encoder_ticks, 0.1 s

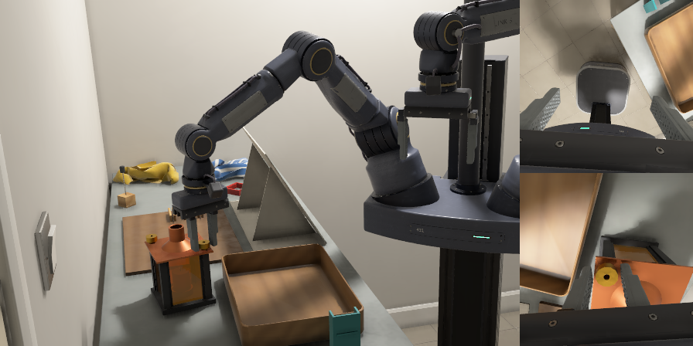R joints 4 44 -41 70 12 62 85, 516 -470 146, -1 -1 -100, 85 -53 0, 33. L joints -37 32 0 75 -16 86 39, 446 2 354, 0 0 -100, 0 -100 0, 110. Torso joints 593. Base. Camera 1642 215 700, -86 -41 -30, -42 91 -6
2092,2554,1579,2844,2180,2757,3013,33,1630,2409,2045,2899,1867,3025,2495,110,593,0,0,2048

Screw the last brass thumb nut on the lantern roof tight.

2131,2536,1658,2840,2110,2756,2708,33,1630,2409,2044,2899,1867,3026,2495,110,593,0,0,2048
